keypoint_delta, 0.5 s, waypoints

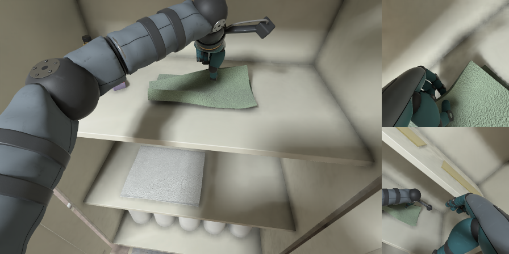R 66 -52 149, 12 94 31, 19 -33 93, 96, tips 15 -12 123, 21 106 124, 4 106 125, -13 107 122, -28 104 102. L 65 285 485, 1 100 7, -17 7 -98, 0, tips 17 -35 106, 20 -51 107, 6 -45 62, -10 -43 56, -22 -42 51. Camera 1262, 0 71 71, 100 0 0

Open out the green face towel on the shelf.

R500500500 L500500500500500500500500500t501490495i501509494m500500500r500500500l501500501
